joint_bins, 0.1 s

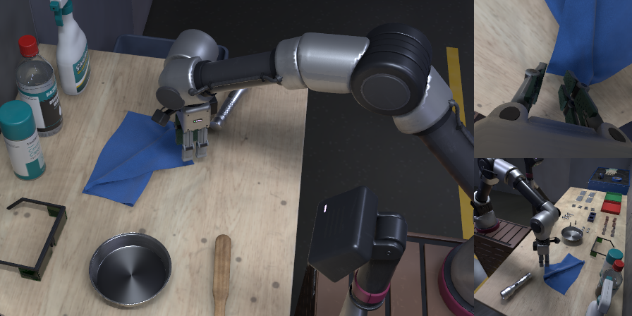R joints -78 38 82 0 59 142, 458 534 52, 0 1 -100, 90 44 1, 34. Camera -488 391 1214, 62 3 -78, 12 -99 6

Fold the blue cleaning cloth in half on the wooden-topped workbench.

127 129 131 128 124 132 78
